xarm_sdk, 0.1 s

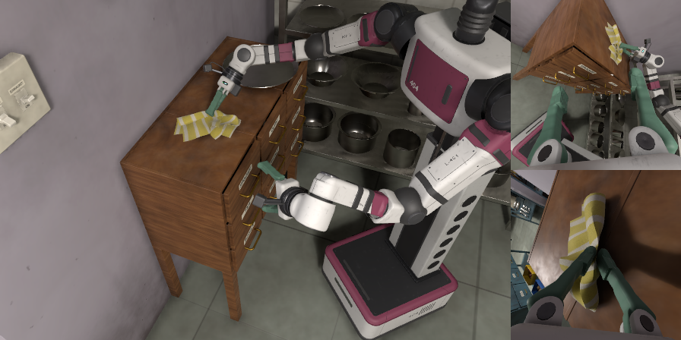R 559 -436 926, 70 24 -67, -38 -66 -64, 2. L 549 -4 1007, 15 -87 -47, -12 -49 87, 100. Camera 813 620 1818, -24 -63 -74, -92 38 -3
right.set_servo_cartesian([559.3, -435.9, 926.2, -136.3, -21.7, -49.6])
right.set_gripper_position(20)
left.set_servo_cartesian([548.7, -3.8, 1007.3, 118.5, -10.1, 4.5])
left.set_gripper_position(850)

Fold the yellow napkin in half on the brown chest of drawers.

right.set_servo_cartesian([559.7, -433.7, 929.1, -137.5, -21.8, -49.2])
right.set_gripper_position(2)
left.set_servo_cartesian([549.2, -4.4, 1007.1, 118.5, -10.0, 4.5])
